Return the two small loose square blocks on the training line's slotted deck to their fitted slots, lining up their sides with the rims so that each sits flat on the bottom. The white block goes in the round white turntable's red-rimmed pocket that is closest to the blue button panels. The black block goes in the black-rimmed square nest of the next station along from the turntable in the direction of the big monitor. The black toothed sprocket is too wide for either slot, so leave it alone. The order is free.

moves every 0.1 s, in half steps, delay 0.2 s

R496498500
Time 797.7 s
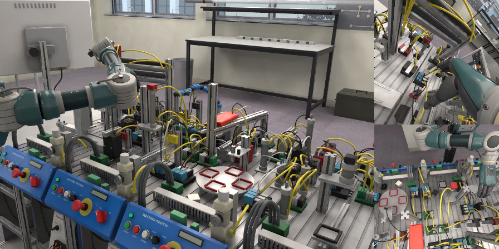C520 R432598622500600500559500581096t515488623i521606624m504606625r487607622l472604602e448572528

hold
Ri501500500r500489501l500498501
Ri502500500m501500500r500458494l502476507
Ri502500500m502500500r502437467l506446496
Rr503451448l507440468
Rr502479458l505463455
Rl501490466
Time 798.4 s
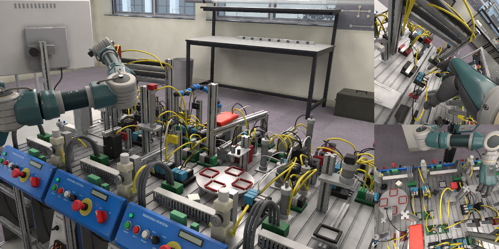C520 R432598622500600500559500581096t515488623i523605624m505606625r489549601l476560605e448572528

hold
Ri500498501r500501495l500501494
R491504488t500506501i500491501m500494500
R479512469t500511501i500486501m500488500
R477520443498504498500t500512501i501488500m500488500
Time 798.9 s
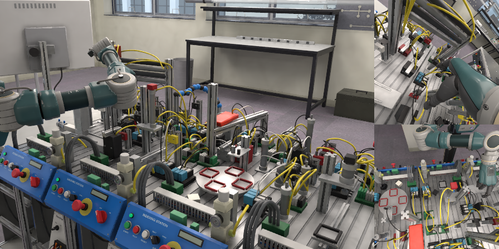C520 R432598622500600500559500581096t515488623i523604625m506606625r490540568l478538561e448572528

R484530421498508498500t500513500i501490500m500488500
R496538412496516498500t500512500i500490500m500488500
R510546412492526496500t500506500i500496500m500490500
R522550419488530493500t500505500i500496500m501495500
R534554426488532493500t500504500i500499500m500499500
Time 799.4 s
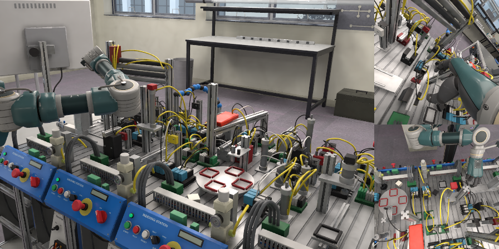C520 R430606603502600498566500575062t515508624i524584626m506586625r490540566l478539560e452575516

R541554432490534494500t500512499i499494499m500496499r500500498l501501498
R543554440490534492500t500501500i500499500m500499500r500499500l500501500
R545556444488534491500t500507500i500496500m500495500r500500499l500500499
R547560446488534493500t500496500i500502500m500501500r500500501l500500501
R552564452490528494500t500497500m500501500
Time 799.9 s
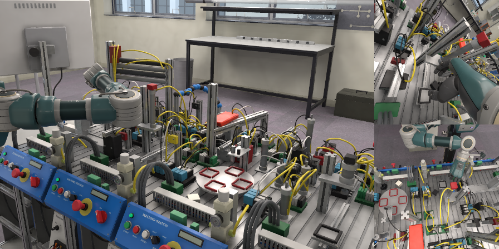C520 R440621584506599488586501552051t515515624i523580625m506581625r490540565l479539559e455580505

R558570463494522494500i500502500
R561572475496514496500
R565570485
R556560497
R540546510
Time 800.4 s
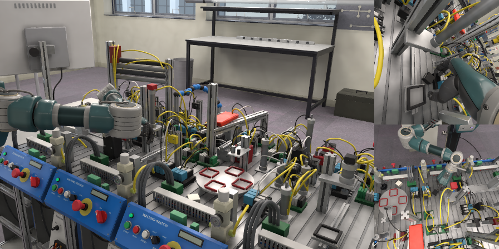C520 R458641574507598480595500533054t515513624i523581625m506581625r490540566l478539560e455588495

R521528515
hold
hold
hold
hold
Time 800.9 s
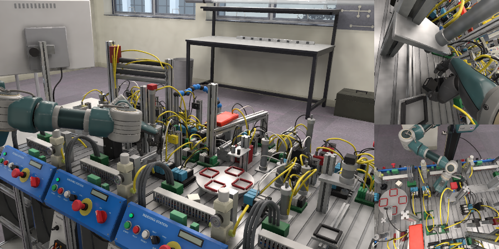C520 R465648576507598480594500533054t515513624i523581625m506581625r490540566l478539560e455590496

hold
hold
R494498500
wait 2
R500498498500498500500
R507506486506492498500
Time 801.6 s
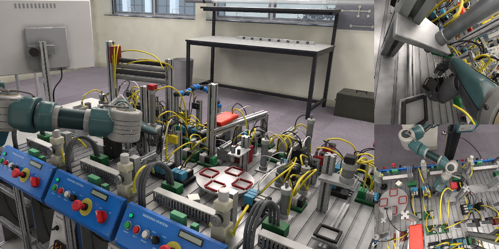C520 R464648576507598481594500533054t515513624i523581625m506581625r490540566l478539560e455590496

R515516475512486495500
R513526473512486495500
R507532480510488496500
R502532492
R500524498
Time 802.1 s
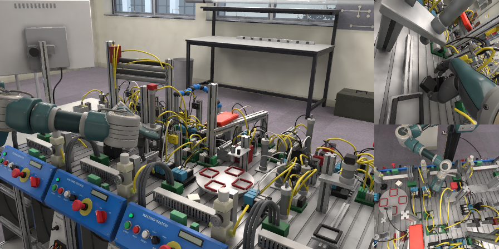C520 R468653571512599489591494542054t515513624i523581625m506581625r490540566l478539560e454591485

R498514500
hold
hold
hold
hold
hold
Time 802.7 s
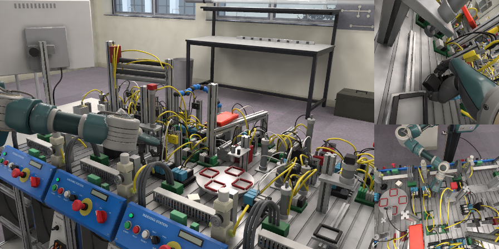C520 R468657571512599490590494543054t515513624i523581625m506581625r490540566l478539560e454592485

R498498498
Rm500501500
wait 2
Rt500506500i500494500m500495500
Rt500512500i500489500m500489500
Rt500512500i500488500m500488500
Rt500511500i500489500m500488500
R498498500t501503499i500498499m500500499
Rt502515496i499493498m499498498r500500497l501500498
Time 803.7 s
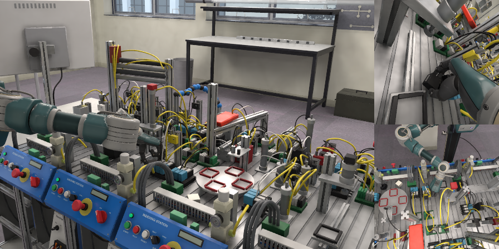C520 R468657571512599490590494543036t515521625i524572626m507571625r490540566l478539560e454592484

Rt503526492i498489496m499493496
Rt503526492i498486496m499490496r500500497l501500497
R496490500t503527492i498483496m499488496r500500497
R496476500t503526492r500500497l501500498
R492460504500492498500m500488497r500500497l500500498
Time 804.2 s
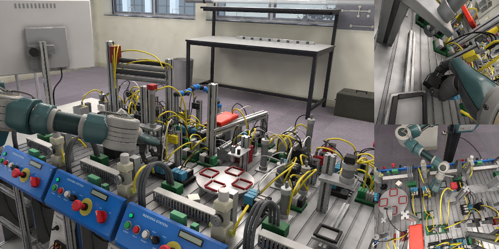C520 R468657571512599490590494543033t515523624i523572625m506571624r490540563l479539557e454592484

R488450507502482500500r500500497l500500498
R482452505500474500500
R478458501500468500500r500501497l500501498
R472466497500466500500t503520495i499488498m499493498l500501498
R466470490500466500500t503519495l500501498
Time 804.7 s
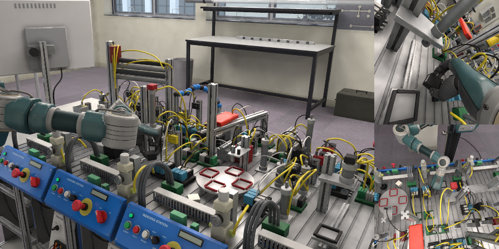C520 R465646572513599492583493556033t514523624i524571625m506570625r490540559l479539554e454589481

R461478488500466500500i499488497r500501499
R460486490500466500500l500501499
R460496494500466500500
R458502496500466500500m500493498r499502499
R456510496500468502500
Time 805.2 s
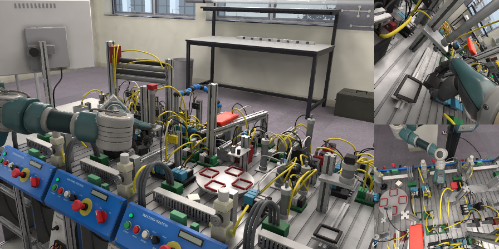C520 R456641570516599497561493579033t515523624i524572625m506570625r490541557l478541551e453586472

R456514496500472502500
R466512498500480500500
hold
R494500500
hold
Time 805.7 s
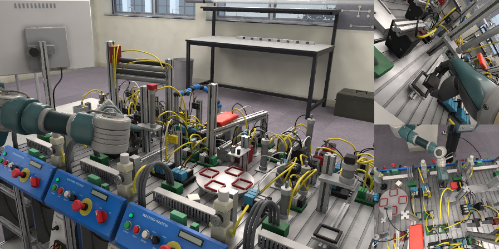C520 R447643569516599500540493591033t515523624i524572625m506570625r490543556l478542551e451586467

hold
R494508502502504500500
R492520502502510500500
R494524500500508500500
R496520500500506500500
R496518500
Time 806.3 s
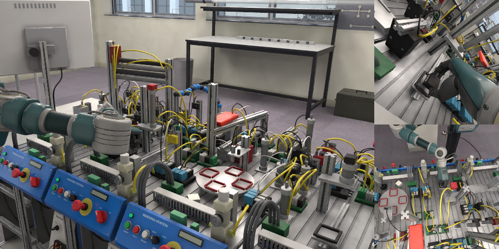C520 R446646569515599500544493590033t515523624i524572625m506570625r490543556l478542551e451587468

R496516500
hold
Rt503521495i498487497m500492498
Rt503523494i498486497m500491497
Rt504526492i498484496m500489496
Rt503521494i499488497m500491497
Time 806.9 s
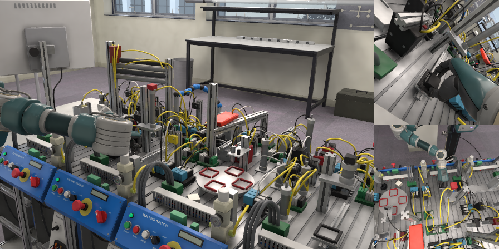C520 R446650570515599500545493589033t515523624i524571625m507570625r490543556l478542551e452588469

R498504500t501507499i500496499m500497499
R496504500t500499500i500501500m500501500
Rt500499500i500502500m500502500
R496500500t500499500i500502500m500502500
R496496500t500498500i500502500m500502500
R496490500t500495500i500505500m500506500r500499501l500499501
R498478500t501493500i500506500m500508500r500499502
R498464498r500498506l501498505e498484494
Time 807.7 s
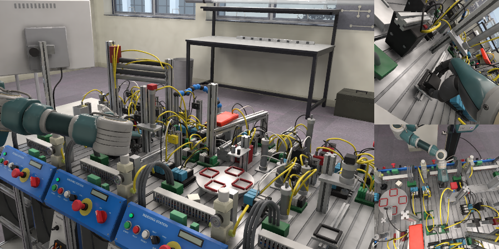C520 R446650570515599500545493589039t514520624i524574625m507573625r490543556l478542551e452589470

R499454488500506500500r500499504l501499504e497480486
R501446474502512502500r500498504l501498503e491480474
R512436461504516504500r500498503l501499503
R527428449504522504500r500499503
R541434440504526504500
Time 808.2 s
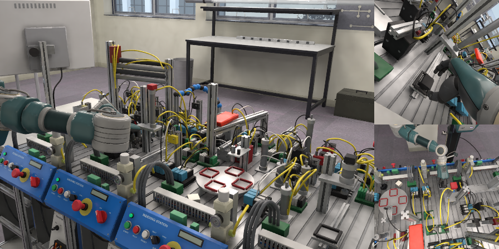C520 R446640567515599500549493587052t515513624i524580625m507581625r490540561l478539556e451585466

R553444433504528506500r500501502l500500501
R561458433506530506500
R567468435506532506500l500501501
R573476433506532506500
R580484430506532504500
